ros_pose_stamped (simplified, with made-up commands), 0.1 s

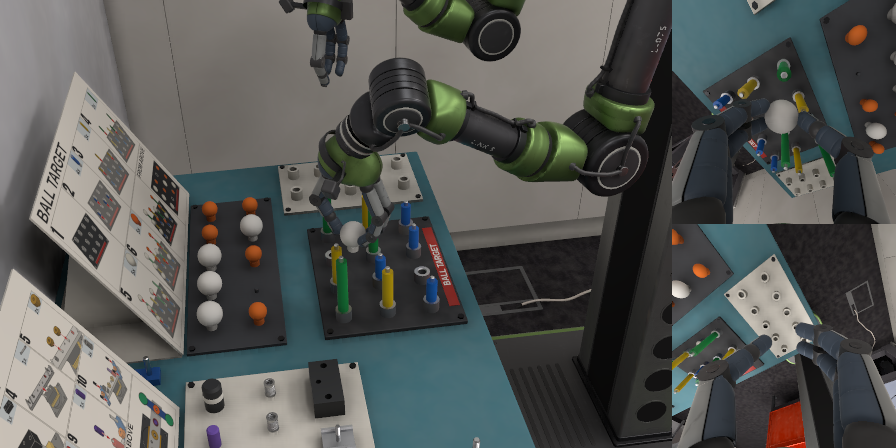R 497 -113 206, 0 0 -100, -45 -89 0, 26, tips 0 -22 146, 12 21 147, -12 21 147. L 509 260 137, 1 0 -100, 84 -54 1, 29, tips 0 22 144, 12 -23 146, -12 -24 146. Base. Camera 616 1215 843, -7 -81 -59, -99 12 -4
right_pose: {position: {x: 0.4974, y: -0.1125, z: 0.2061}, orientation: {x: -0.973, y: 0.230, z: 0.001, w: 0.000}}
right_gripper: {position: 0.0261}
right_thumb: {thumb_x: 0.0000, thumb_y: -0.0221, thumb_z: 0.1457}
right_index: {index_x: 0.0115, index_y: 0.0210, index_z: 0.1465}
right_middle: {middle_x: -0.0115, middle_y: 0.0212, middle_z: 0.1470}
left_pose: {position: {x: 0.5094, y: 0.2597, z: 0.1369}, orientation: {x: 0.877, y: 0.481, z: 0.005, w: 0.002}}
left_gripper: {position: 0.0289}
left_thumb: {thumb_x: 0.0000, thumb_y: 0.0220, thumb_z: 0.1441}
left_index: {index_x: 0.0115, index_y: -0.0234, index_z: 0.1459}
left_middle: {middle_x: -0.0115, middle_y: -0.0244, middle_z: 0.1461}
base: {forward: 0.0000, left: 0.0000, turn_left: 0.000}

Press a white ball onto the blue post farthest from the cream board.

right_pose: {position: {x: 0.4976, y: -0.1126, z: 0.2060}, orientation: {x: -0.973, y: 0.230, z: 0.000, w: 0.000}}
right_index: {index_x: 0.0115, index_y: 0.0213, index_z: 0.1466}
right_middle: {middle_x: -0.0115, middle_y: 0.0211, middle_z: 0.1470}
left_pose: {position: {x: 0.4474, y: 0.2783, z: 0.1462}, orientation: {x: 0.877, y: 0.481, z: 0.000, w: -0.001}}
left_gripper: {position: 0.0140}
left_thumb: {thumb_x: 0.0000, thumb_y: 0.0041, thumb_z: 0.1381}
left_index: {index_x: 0.0115, index_y: -0.0088, index_z: 0.1411}
left_middle: {middle_x: -0.0115, middle_y: -0.0087, middle_z: 0.1413}
base: {forward: 0.0001, left: 0.0000, turn_left: 0.000}
